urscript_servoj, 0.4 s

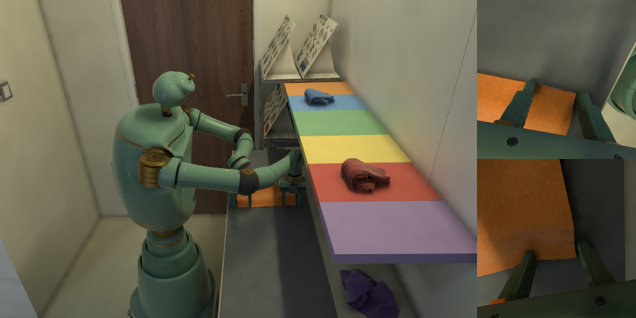R joints 89 5 -91 58 116 -102 -5, 571 -26 866, -4 0 -100, 100 0 -4, 52. L joints 76 6 -86 106 107 -121 51, 365 -40 866, 5 0 -100, -100 -4 -5, 52. Torso joints 289. Base. Camera 408 -1250 1767, -4 87 -49, 100 3 -3
servoj([1.5534, 0.0851, -1.5799, 1.0086, 2.0175, -1.7786, -0.0922]) # right
rq_move(133) # right
servoj([1.3320, 0.1113, -1.5002, 1.8538, 1.8713, -2.1133, 0.8909]) # left
rq_move(135) # left
set_torso([0.289])
set_base([0.000, 0.000, 0.0000])

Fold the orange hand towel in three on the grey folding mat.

servoj([1.5504, 0.0994, -1.5860, 1.0463, 2.0118, -1.7740, -0.0706]) # right
rq_move(161) # right
servoj([1.3270, 0.1141, -1.4932, 1.8364, 1.8648, -2.1083, 0.8656]) # left
rq_move(163) # left
